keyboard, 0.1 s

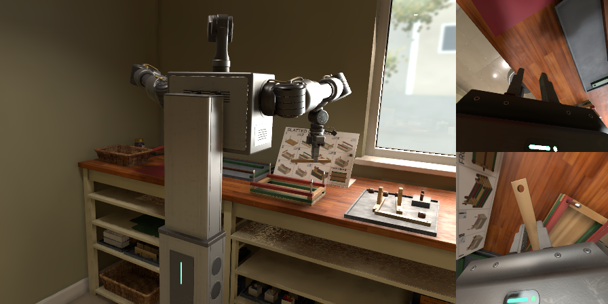R 439 360 1724, 0 100 0, 13 0 -99, 21. L -214 304 1882, 0 100 0, 97 0 23, 33. Base. Camera 515, 1 19 98, 100 -3 0

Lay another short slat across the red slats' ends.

R> s4 q1 x21
